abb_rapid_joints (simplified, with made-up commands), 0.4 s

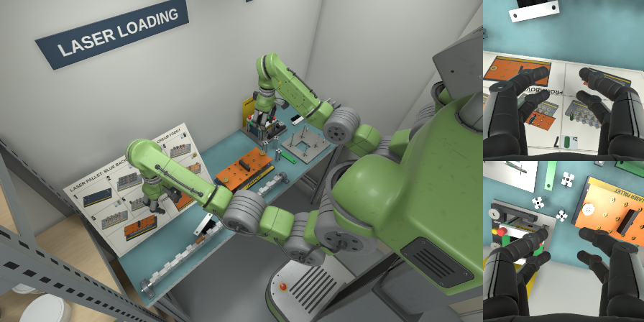R joints -16 21 72 26 105 165 10, 577 -57 162, 0 0 -100, -36 93 0, 40, tips 18 -28 147, 18 28 147, -18 28 147, -18 -28 147. L joints 27 17 65 35 109 160 1, 535 430 117, 0 0 -100, -14 99 0, 40, tips 18 28 147, 18 -28 146, -18 -28 147, -18 27 146. Torso joints 691. Base. Camera 46 508 874, 48 -40 -78, -64 -77 0
T_ROB_R: MoveAbsJ [-15.6,21.0,71.8,25.8,105.2,164.8,9.8], v10, fine, tool0;
T_ROB_R: g_MoveTo 40.1;
T_ROB_R: Set_thumb [18.2,-27.7,146.6];
T_ROB_R: Set_index [18.4,28.4,146.7];
T_ROB_R: Set_middle [-18.4,27.6,146.7];
T_ROB_R: Set_ring [-18.4,-27.5,146.8];
T_ROB_L: MoveAbsJ [27.1,16.6,65.2,35.3,109.4,160.1,0.6], v10, fine, tool0;
T_ROB_L: g_MoveTo 39.8;
T_ROB_L: Set_thumb [18.3,28.0,146.6];
T_ROB_L: Set_index [18.4,-27.8,146.5];
T_ROB_L: Set_middle [-18.4,-28.1,146.6];
T_ROB_L: Set_ring [-18.4,27.3,146.2];
Set_torso [690.8];
Set_base [0.0,0.0,0.0];

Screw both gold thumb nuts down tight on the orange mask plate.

Stop;
